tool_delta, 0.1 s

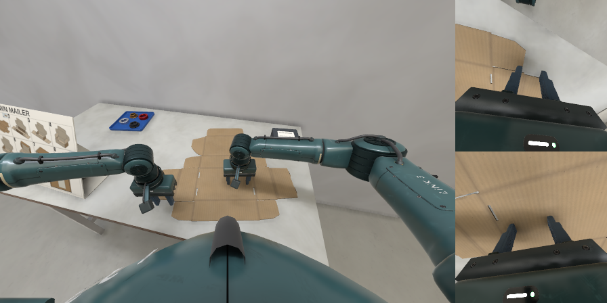R 41 514 346, 0 100 9, -100 0 -2, 64. L -214 481 244, -1 100 0, -100 -1 -2, 37. Base. Head 0 45. Camera 530, 0 71 71, 100 0 0

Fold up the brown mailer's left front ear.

R501500513499500500501 L500500506500500500463 B500500500
